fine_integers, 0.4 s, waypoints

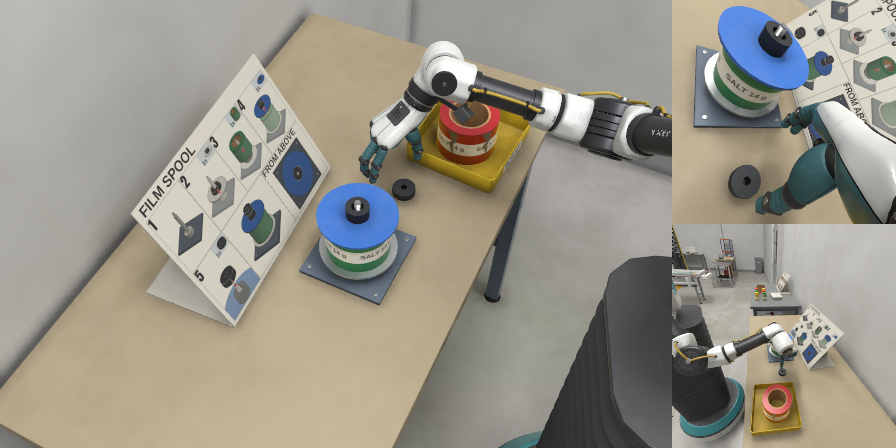R 489 -439 103, 0 0 -100, 81 59 0, 90, tips 16 -5 124, 24 99 126, 6 99 125, -10 40 66, -21 39 60. Base. Camera 424 576 1251, 11 -60 -80, -99 -14 -3
48925,-43853,10328,-14234,-27991,10,8964,1556,-528,12424,2383,9941,12556,605,9931,12524,-956,4000,6608,-2113,3906,5973,0,0,0

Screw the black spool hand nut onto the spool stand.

47038,-44965,5275,-11864,-29090,-28,9009,1546,-529,12421,2365,10010,12571,601,9986,12542,-958,4004,6611,-2093,3905,5985,1,-5,-2
